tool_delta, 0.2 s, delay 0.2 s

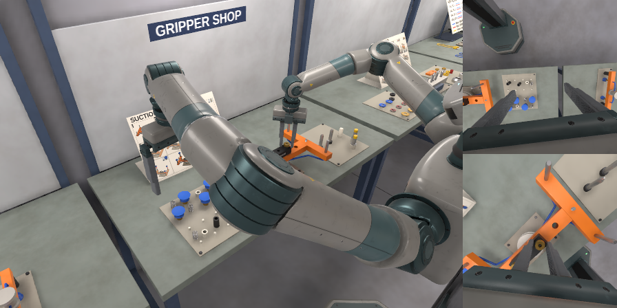R 224 746 1085, 0 100 0, 97 0 -25, 35. L -141 512 604, 0 100 0, -73 0 -69, 128. Base. Camera 887, -1 59 81, 100 2 0

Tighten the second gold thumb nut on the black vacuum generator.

R501501499500500389500 L500500500 B500500500
